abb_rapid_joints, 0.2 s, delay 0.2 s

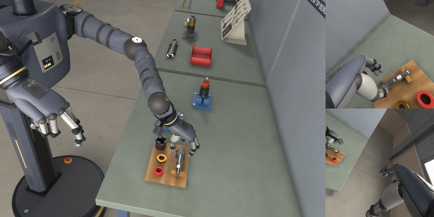R joints 82 78 -40 113 -95 99 -149, 446 -391 377, 0 0 -100, 100 0 0, 96, tips 15 -12 123, 23 106 124, 6 106 125, -10 40 66, -22 39 59. L joints 82 -5 -95 51 50 -70 74, 686 -56 79, 0 4 -100, -99 -16 0, 41, tips 15 -19 124, 24 -75 125, 6 -75 125, -10 -41 66, -21 -39 60. Torso joints 726. Base. Camera 774 -728 797, -20 76 -62, 94 32 8
T_ROB_R: MoveAbsJ [82.3,78.3,-39.9,113.3,-95.2,98.7,-149.1], vmax, fine, tool0;
T_ROB_R: g_MoveTo 96.0;
T_ROB_R: Set_thumb [15.1,-12.3,123.0];
T_ROB_R: Set_index [23.2,105.5,124.3];
T_ROB_R: Set_middle [6.1,106.3,125.3];
T_ROB_R: Set_ring [-9.9,40.3,66.5];
T_ROB_R: Set_little [-21.5,38.8,59.4];
T_ROB_L: MoveAbsJ [82.2,-4.7,-95.1,50.9,50.1,-70.4,74.0], vmax, fine, tool0;
T_ROB_L: g_MoveTo 41.1;
T_ROB_L: Set_thumb [15.2,-18.8,124.5];
T_ROB_L: Set_index [23.9,-74.9,125.5];
T_ROB_L: Set_middle [6.0,-74.9,125.4];
T_ROB_L: Set_ring [-9.8,-40.5,66.4];
T_ROB_L: Set_little [-21.5,-39.4,59.6];
Set_torso [726.4];
Set_base [0.0,0.0,0.0];

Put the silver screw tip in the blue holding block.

T_ROB_R: MoveAbsJ [82.4,78.2,-39.9,113.2,-95.2,98.9,-149.2], vmax, fine, tool0;
T_ROB_R: Set_thumb [14.9,-12.0,123.1];
T_ROB_R: Set_index [22.6,105.7,124.2];
T_ROB_R: Set_middle [6.2,106.3,125.3];
T_ROB_R: Set_ring [-10.1,40.4,66.6];
T_ROB_R: Set_little [-21.3,38.8,59.3];
T_ROB_L: MoveAbsJ [78.2,-5.8,-95.0,47.9,46.7,-67.6,74.4], vmax, fine, tool0;
T_ROB_L: g_MoveTo 39.3;
T_ROB_L: Set_thumb [15.3,-20.8,124.5];
T_ROB_L: Set_index [23.8,-73.0,125.5];
T_ROB_L: Set_middle [6.0,-72.9,125.4];
T_ROB_L: Set_ring [-9.8,-40.7,66.4];
T_ROB_L: Set_little [-21.3,-39.4,59.5];
